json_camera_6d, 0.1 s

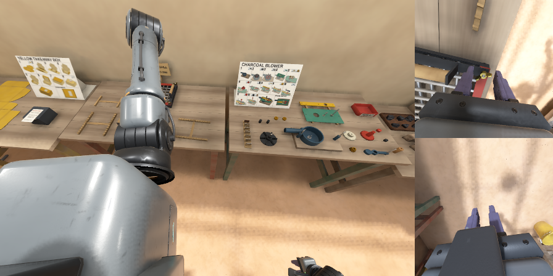R 404 584 624, 0 53 85, 9 84 -53, 24. L -310 -13 871, 0 53 85, -2 85 -53, 44. Base. Head 85 58. Camera 1609, 0 -53 -85
{"right": {"position": [0.404, 0.584, 0.624], "rotation": [0.996, -0.077, 0.045, 0.089, 0.842, -0.533], "gripper": 0.024}, "left": {"position": [-0.310, -0.013, 0.871], "rotation": [1.000, 0.014, -0.008, -0.016, 0.848, -0.530], "gripper": 0.044}, "base": [0.000, 0.000, 0.000], "head": [1.482, 1.011]}

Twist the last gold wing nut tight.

{"right": {"position": [0.404, 0.583, 0.624], "rotation": [0.996, -0.077, 0.045, 0.089, 0.842, -0.533], "gripper": 0.024}, "left": {"position": [-0.310, -0.013, 0.871], "rotation": [0.898, -0.373, 0.233, 0.440, 0.761, -0.476], "gripper": 0.044}, "base": [0.000, 0.000, 0.000], "head": [1.481, 1.011]}
